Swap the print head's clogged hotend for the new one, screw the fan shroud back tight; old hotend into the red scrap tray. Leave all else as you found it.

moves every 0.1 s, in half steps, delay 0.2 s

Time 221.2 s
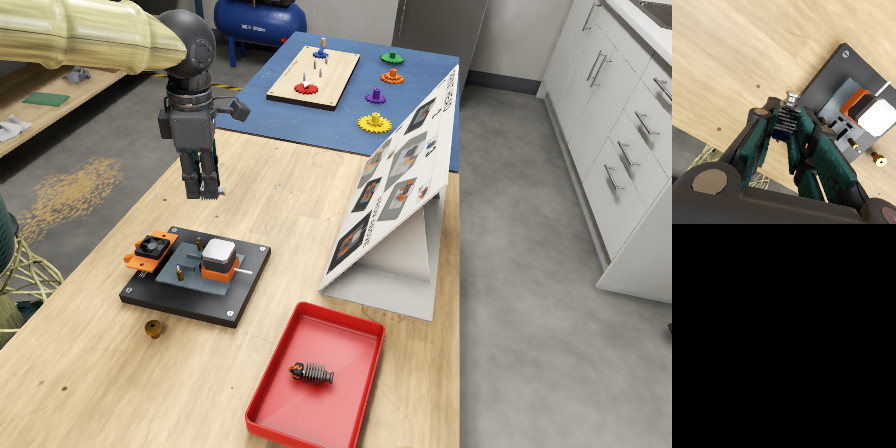C540 R452608401500600501509501400021e373519318

R492498444498532501500
R492498444498526501500
R493500448500516500500
R494504451
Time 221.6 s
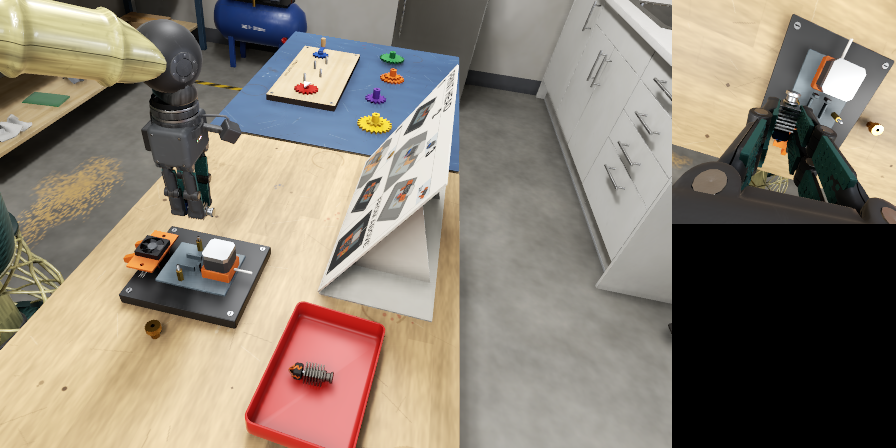C540 R450608388500600500484500401021e365516312

R495516461
R497524473
R498528488498500501500
R499528496
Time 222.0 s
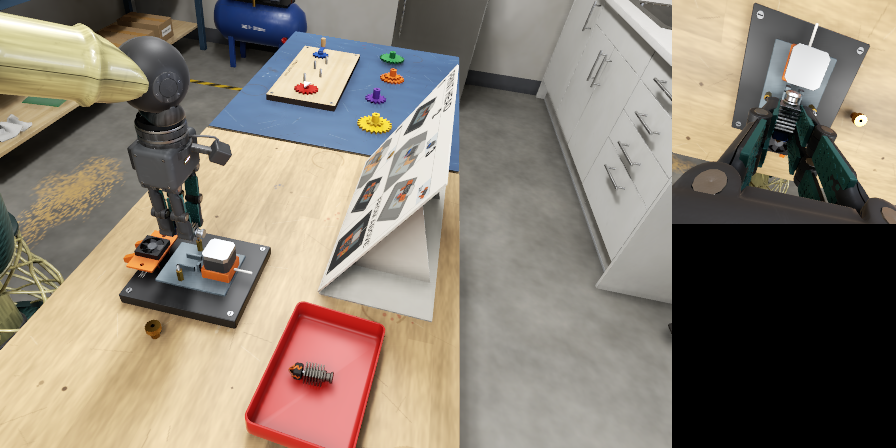C540 R449610378500600501479501402021e361516305

R498526501
R498524501
R500518500
R501514502
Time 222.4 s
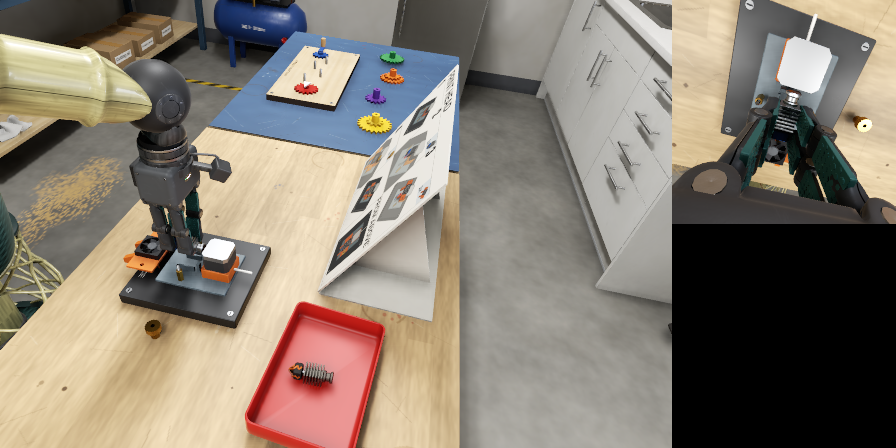C540 R448616377500600500479500402021e363517304

hold
hold
hold
hold
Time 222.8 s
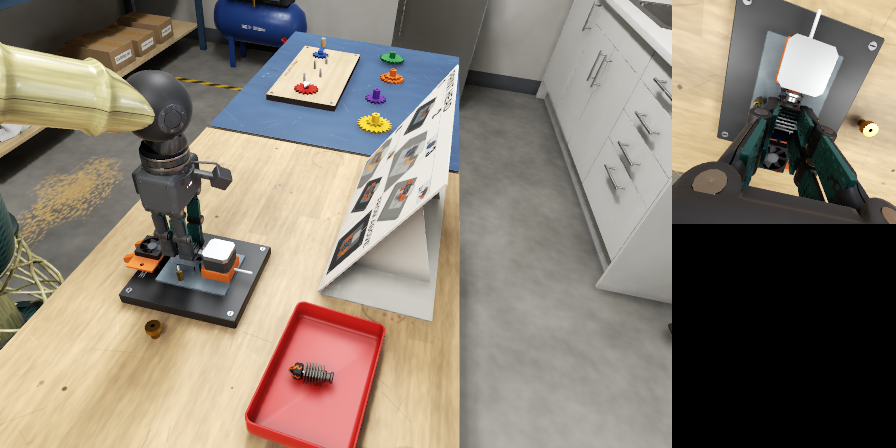C540 R449619377500600500479500402021e364518304

R500500500
hold
R499502498
R499504498
R498504501
R499504503
R499504503
